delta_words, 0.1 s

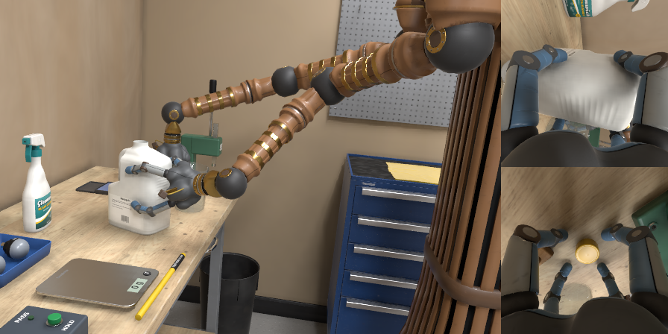R -253 514 1618, 0 100 0, 100 0 -3, 88, tips 0 -55 179, 55 0 179, 1 53 179, -52 0 178. L -263 400 1284, -85 23 48, -49 -68 -54, 141, tips 0 82 179, 68 15 179, -18 -79 182, -85 -13 180. Camera 1432, 2 24 97, 100 -8 0

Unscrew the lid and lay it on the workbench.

R up 9 open 2t500500500i500500500m499502500r498500500 L down 4 tipnear 2 tipright 1 close 15t500474498i468483494m517536497r543518497
